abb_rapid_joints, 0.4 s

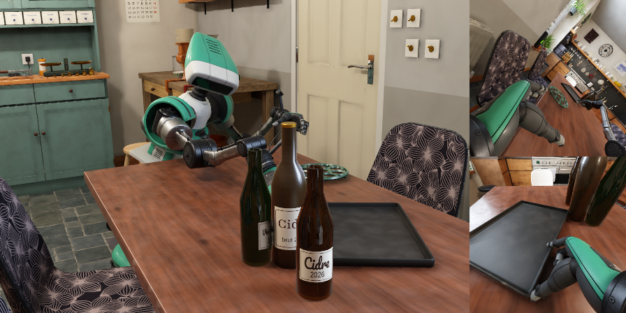R joints 96 38 11 37 8 -64 43, 760 -653 765, 51 23 -83, 35 -94 -4, 71, tips 17 -11 124, 25 106 124, 6 43 75, -10 40 66, -22 39 59. L joints 40 38 -7 133 75 -46 67, 542 51 854, -3 -99 -13, -100 3 -3, 96, tips 15 12 123, 21 -106 124, 4 -106 125, -13 -107 122, -28 -104 102. Torso joints 23. Camera 1049 -1852 1238, -35 90 -25, 93 36 -3
T_ROB_R: MoveAbsJ [96.5,38.2,11.0,37.4,8.4,-63.9,43.1], vmax, fine, tool0;
T_ROB_R: g_MoveTo 70.6;
T_ROB_R: Set_thumb [16.6,-10.9,123.5];
T_ROB_R: Set_index [25.4,106.0,124.1];
T_ROB_R: Set_middle [6.2,43.3,74.7];
T_ROB_R: Set_ring [-9.8,40.2,65.7];
T_ROB_R: Set_little [-21.5,39.4,59.1];
T_ROB_L: MoveAbsJ [40.1,37.9,-6.9,133.0,75.1,-45.9,66.5], vmax, fine, tool0;
T_ROB_L: g_MoveTo 96.0;
T_ROB_L: Set_thumb [15.1,12.0,123.1];
T_ROB_L: Set_index [21.1,-105.6,124.2];
T_ROB_L: Set_middle [4.0,-106.2,125.3];
T_ROB_L: Set_ring [-12.5,-106.9,121.5];
T_ROB_L: Set_little [-28.1,-104.4,102.2];
Set_torso [23.2];

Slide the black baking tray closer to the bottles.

T_ROB_R: MoveAbsJ [97.6,38.0,8.4,37.1,1.6,-67.8,53.0], vmax, fine, tool0;
T_ROB_R: g_MoveTo 55.2;
T_ROB_R: Set_thumb [38.6,2.1,124.5];
T_ROB_R: Set_index [0.0,102.3,121.0];
T_ROB_R: Set_middle [6.2,43.3,74.8];
T_ROB_R: Set_ring [-9.8,40.3,65.1];
T_ROB_R: Set_little [-21.4,39.4,59.1];
T_ROB_L: MoveAbsJ [40.4,37.8,-7.1,133.1,74.8,-46.0,66.8], vmax, fine, tool0;
